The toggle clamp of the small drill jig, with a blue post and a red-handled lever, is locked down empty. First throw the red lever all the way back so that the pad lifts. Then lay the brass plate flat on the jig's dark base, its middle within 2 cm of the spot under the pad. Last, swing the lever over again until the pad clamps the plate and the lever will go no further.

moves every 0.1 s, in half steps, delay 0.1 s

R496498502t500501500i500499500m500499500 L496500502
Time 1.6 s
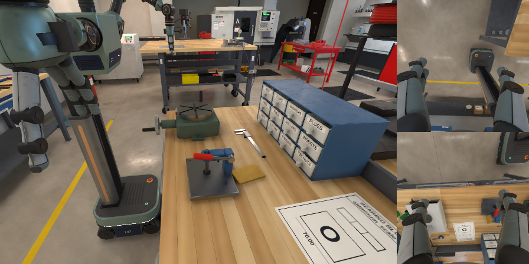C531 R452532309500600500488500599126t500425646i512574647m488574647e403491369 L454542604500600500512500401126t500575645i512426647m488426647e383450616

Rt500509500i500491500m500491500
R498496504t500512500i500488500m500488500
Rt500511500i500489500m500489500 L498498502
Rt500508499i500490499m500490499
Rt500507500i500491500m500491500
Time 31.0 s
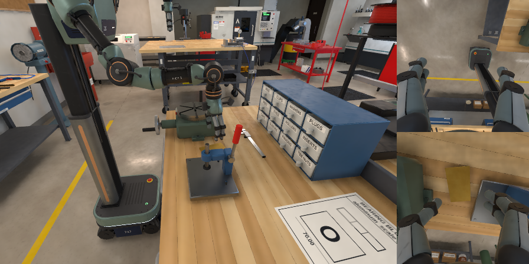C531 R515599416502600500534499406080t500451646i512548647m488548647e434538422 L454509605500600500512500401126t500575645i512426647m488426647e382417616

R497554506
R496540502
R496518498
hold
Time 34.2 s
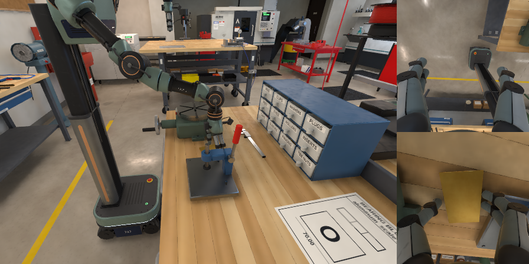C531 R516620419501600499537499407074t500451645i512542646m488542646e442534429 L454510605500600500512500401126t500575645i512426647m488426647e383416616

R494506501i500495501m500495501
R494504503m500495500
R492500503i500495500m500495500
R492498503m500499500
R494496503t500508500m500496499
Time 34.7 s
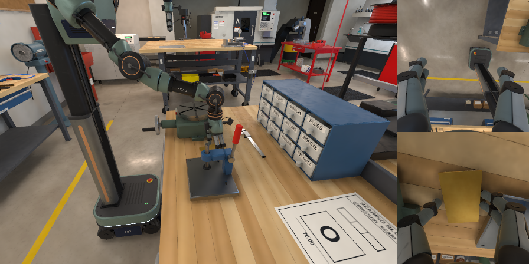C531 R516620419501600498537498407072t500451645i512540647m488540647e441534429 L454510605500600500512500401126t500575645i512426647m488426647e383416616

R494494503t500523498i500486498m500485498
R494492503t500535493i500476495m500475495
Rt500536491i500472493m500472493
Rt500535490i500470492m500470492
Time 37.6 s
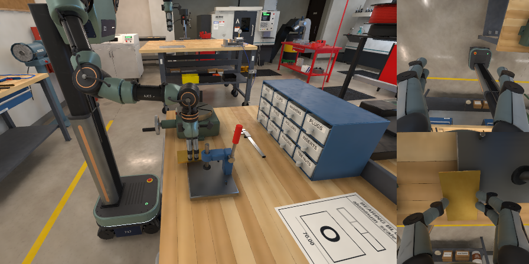C531 R492610396501600500514500401049t500465645i512532647m488531647e413541404 L454509604500600500512500401126t500575645i512426647m488426647e383416616

R507502451500502500500
R506504459
R504506476
R499506492
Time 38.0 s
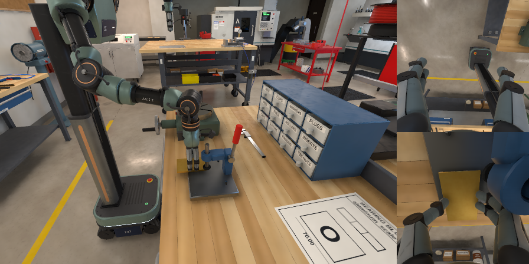C531 R494612385500600501512501401049t500465645i512532647m488531647e417537401 L454510604500600500512500401126t500575645i512426647m488426647e383416616

hold
hold
hold
hold
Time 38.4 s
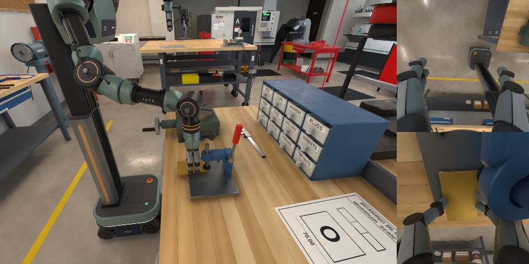C531 R494613384500600500512500401049t500465645i512531647m488531647e418537402 L454510605500600500512500401126t500575645i512426647m488426647e383416616

Rt500532489i500500499m500474492
Ri500522500
Ri500524500
Rt500528490i500525499m500469490
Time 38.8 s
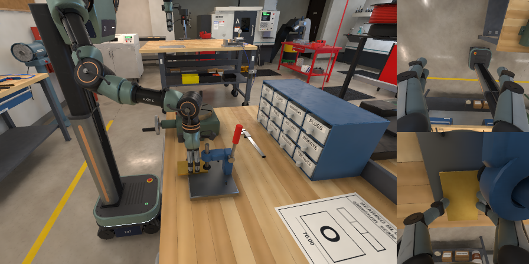C531 R494613384500600500512500401050t500468645i512535647m488534647e418537402 L454510605500600500512500401126t500575645i512426647m488426647e383416616

R498502496i500507499m500466489 L498498498
Rt500525491i500494500
Ri500489500
hold
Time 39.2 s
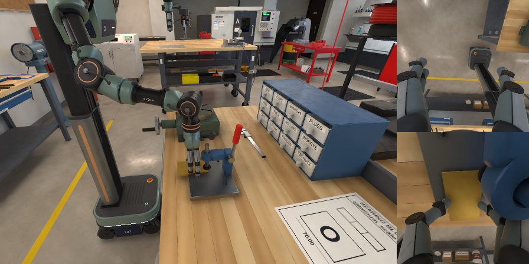C531 R494613384500600500512500401058t500470644i512554646m488536647e418537402 L454510605500600500512500401126t500575645i512426647m488426647e383416616

hold
hold
R496502496501500486500
R494502497499500472500
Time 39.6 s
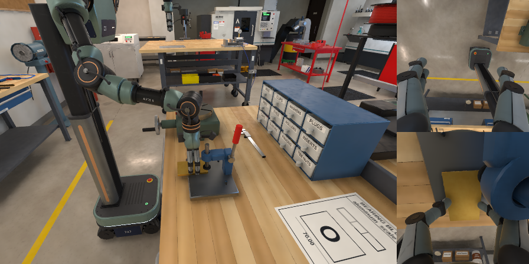C531 R494613384500600500512500401054t500470644i512546646m488536647e418537402 L454510605500600500512500401126t500575645i512426647m488426647e383416616

R490502497500500464500
R491502495502500462500
R493502489500500464500
R498502482500500464500
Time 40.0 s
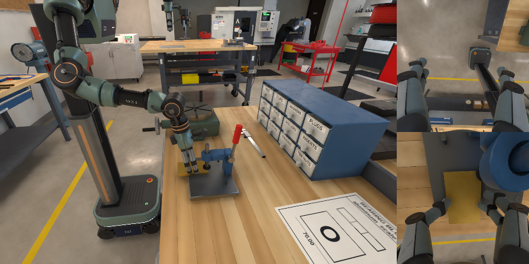C531 R493613384524597498512495401054t500470644i512546646m488536647e402537394 L454510605500600500512500401126t500575645i512426647m488426647e383417616

R508502477500500464500
R518502474500500462500
R526504477498500462500
R530504481498500464500
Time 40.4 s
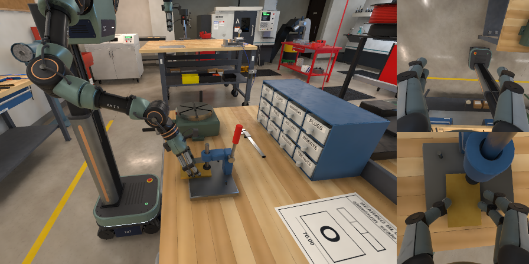C531 R496612380549587498510492401054t500470644i512546646m488536647e393533389 L454510605500600500512500401126t500575645i512426647m488426647e383416616

R531502491499500472500
R532502499498500484500
R522500502497500492500
hold
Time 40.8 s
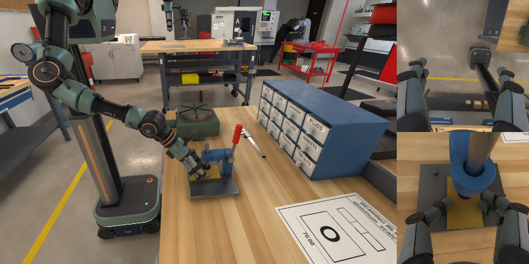C531 R503613377566575497508489401053t500471644i512546646m488536647e393536391 L454510605500600500512500401126t500575645i512426647m488426647e383416616

hold
R498500498
hold
R500502498t500519494m500473493
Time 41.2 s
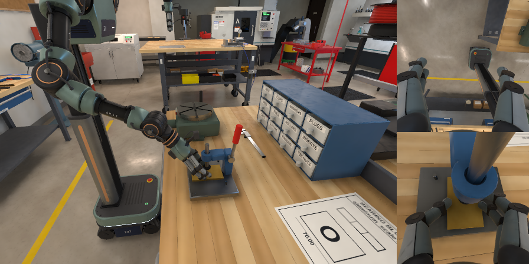C531 R504613378567575497508488401053t500471644i512546646m488537647e393536392 L454510605500600500512500401126t500575645i512426647m488426647e383416616

R500500498t500506498m500491498
R498494498500500500500t500499500i500501500m500501500
R487478493504500502500i500499500
R475460486506498501500i500497500
